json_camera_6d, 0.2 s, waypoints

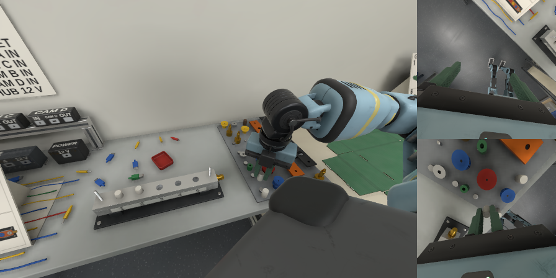R 153 100 467, 0 76 65, 89 29 -34, 16. L -399 154 51, 0 77 64, 77 -41 49, 110. Base. Head -40 40. Camera 442, 0 -77 -64
{"right": {"position": [0.153, 0.100, 0.467], "rotation": [0.452, -0.576, 0.681, 0.892, 0.295, -0.343], "gripper": 0.016}, "left": {"position": [-0.399, 0.154, 0.051], "rotation": [-0.642, -0.493, 0.587, 0.766, -0.413, 0.492], "gripper": 0.110}, "base": [0.000, 0.000, 0.000], "head": [-0.696, 0.698]}

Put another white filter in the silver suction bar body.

{"right": {"position": [0.140, 0.054, 0.459], "rotation": [0.453, -0.576, 0.681, 0.892, 0.293, -0.345], "gripper": 0.009}, "left": {"position": [-0.399, 0.153, 0.051], "rotation": [-0.642, -0.493, 0.587, 0.766, -0.414, 0.492], "gripper": 0.110}, "base": [0.000, 0.000, 0.000], "head": [-0.695, 0.698]}
